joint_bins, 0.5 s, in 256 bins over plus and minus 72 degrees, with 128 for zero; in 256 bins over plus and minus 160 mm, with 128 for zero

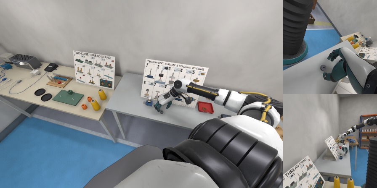R joints -20 70 108 100 -59 -68, 313 -381 55, 0 0 -100, 31 95 0, 50, tips 15 13 124, 24 78 126, 7 79 125, -10 40 66, -21 39 59. Torso joints 440. Base. Head -32 50. Camera 55 -47 688, 54 -34 -77, -53 -85 0

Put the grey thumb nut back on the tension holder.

129 123 126 124 125 127 98 128 132 128 128 125 128 128 125 128 128 128 127 129 128 127 128 128 128 128 128 128
